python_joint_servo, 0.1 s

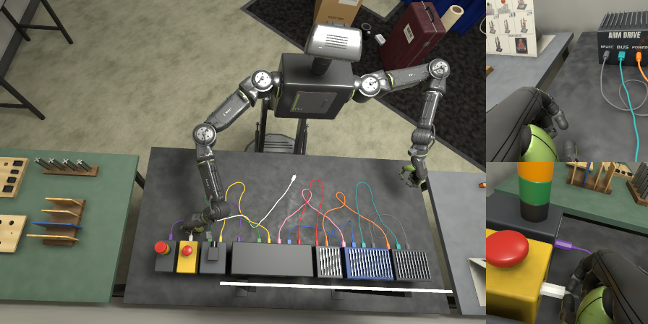R joints 75 47 -90 65 43 -80 137, 607 -487 39, 39 -6 -92, -20 -98 -1, 0, tips 17 41 105, 18 58 107, 6 44 64, -10 42 57, -22 42 52. L joints 74 110 -90 127 54 -41 83, 367 451 117, 24 -30 -92, -78 -63 0, 5, tips 18 -32 107, 18 -61 108, 7 -44 74, -10 -40 66, -22 -39 60. Torso joints 408. Base. Camera 789 -335 1258, -40 5 -92, -1 100 6
right.servo_j([1.315, 0.825, -1.575, 1.133, 0.748, -1.404, 2.385])
right.gripper.move(0.000)
right.move_thumb(0.017, 0.041, 0.105)
right.move_index(0.018, 0.058, 0.107)
right.move_middle(0.006, 0.044, 0.064)
right.move_ring(-0.010, 0.042, 0.057)
right.move_little(-0.022, 0.042, 0.052)
left.servo_j([1.294, 1.915, -1.574, 2.224, 0.934, -0.712, 1.442])
left.gripper.move(0.005)
left.move_thumb(0.018, -0.032, 0.107)
left.move_index(0.018, -0.061, 0.108)
left.move_middle(0.007, -0.044, 0.074)
left.move_ring(-0.010, -0.040, 0.066)
left.move_little(-0.022, -0.039, 0.060)
torso.move(0.408)
base.move(0.000, 0.000, 0.000)

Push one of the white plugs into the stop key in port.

right.servo_j([1.321, 0.845, -1.574, 1.169, 0.751, -1.421, 2.387])
right.gripper.move(0.004)
right.move_thumb(0.017, 0.033, 0.106)
right.move_index(0.017, 0.061, 0.107)
right.move_middle(0.006, 0.044, 0.074)
right.move_ring(-0.010, 0.041, 0.062)
right.move_little(-0.021, 0.039, 0.057)
left.servo_j([1.294, 1.916, -1.575, 2.225, 0.934, -0.711, 1.442])
left.move_middle(0.006, -0.044, 0.073)
left.move_little(-0.021, -0.039, 0.059)
